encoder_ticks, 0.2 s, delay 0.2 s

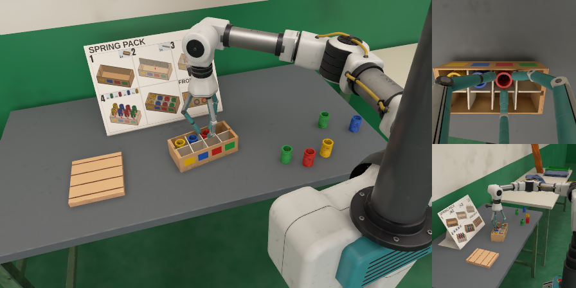R joints 93 19 -83 70 -95 95 -14, 627 -6 66, 0 0 -100, -44 -90 0, 31, tips 0 -22 199, 19 11 199, -18 11 199. Torso joints 281. Base. Camera -116 255 713, 69 -27 -67, -39 -92 -3
3101,2266,1101,2842,970,3123,1891,31,0,-22,199,19,11,199,-18,11,199,281,0,0,2048

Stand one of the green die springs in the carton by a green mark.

3123,2324,1117,2922,993,3155,1904,42,0,-27,199,24,14,199,-24,14,199,281,0,0,2048
